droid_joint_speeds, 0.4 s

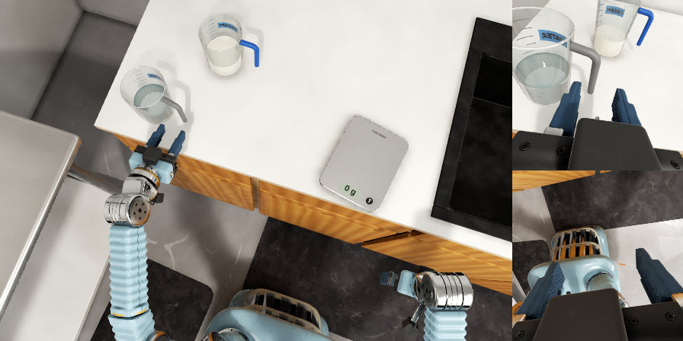R joints -22 10 2 68 -20 109 18, 424 -202 934, 0 0 -100, 0 -100 0, 94. L joints 62 2 48 69 7 41 -30, 585 450 1033, 93 0 -38, 0 -100 0, 42. Torso joints 255. Camera 358 150 1950, 22 8 -97, 31 -95 -1

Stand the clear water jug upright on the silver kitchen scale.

[0.00, 0.00, 0.00, 0.00, 0.00, 0.00, 0.00, 0.00, -0.13, 0.15, 0.02, -0.09, -0.27, -0.03, 0.15, 0.55, 0.000]
